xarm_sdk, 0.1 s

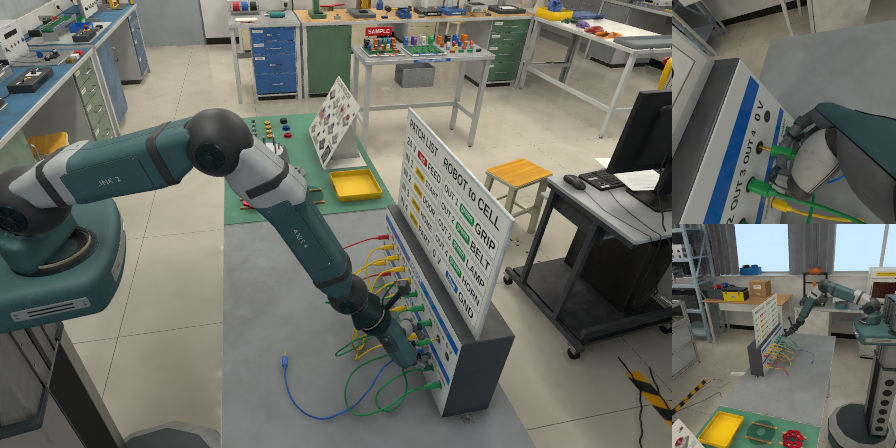R 711 -220 153, 80 31 -51, -8 -79 -61, 2, tips 18 34 107, 20 57 108, 6 45 62. Base. Camera 333 -722 889, 27 77 -58, 95 -32 1
arm.set_servo_cartesian([710.8, -220.5, 152.7, -130.1, -37.6, -41.7])
arm.set_gripper_position(15)
arm.move_thumb(17.8, 34.2, 106.6)
arm.move_index(20.0, 56.5, 108.2)
arm.move_middle(6.4, 45.2, 62.3)
base.move(0.0, 0.0, 0.0)

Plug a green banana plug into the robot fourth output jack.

arm.set_servo_cartesian([714.9, -221.2, 150.3, -130.0, -37.6, -41.7])
arm.set_gripper_position(0)
arm.move_thumb(19.8, 49.2, 98.5)
arm.move_index(21.2, 42.9, 99.6)
arm.move_middle(6.4, 45.3, 62.2)
